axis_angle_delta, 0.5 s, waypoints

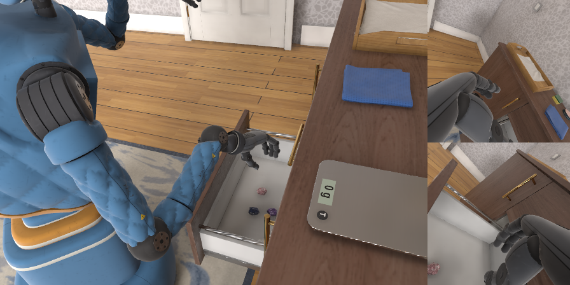R 609 -172 208, 32 -17 -93, 90 37 24, 42, tips 17 17 123, 26 76 125, 6 76 125, -15 75 121. L 552 190 607, 33 -88 -35, -84 -44 31, 96, tips 17 13 122, 29 -106 124, 6 -107 125, -18 -107 121. Camera 238 -830 950, 24 71 -66, 91 -40 -9

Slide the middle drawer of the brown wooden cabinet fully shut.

right position: -5.3 6.8 5.0; rotation: 0.26 -0.36 -0.90 21.7; gripper: 2.6; thumb: 0.0 1.0 0.0; index: -0.1 -0.9 -0.1; middle: 0.0 -0.9 0.0; ring: 0.0 -0.9 0.0
left position: 0.0 0.0 0.0
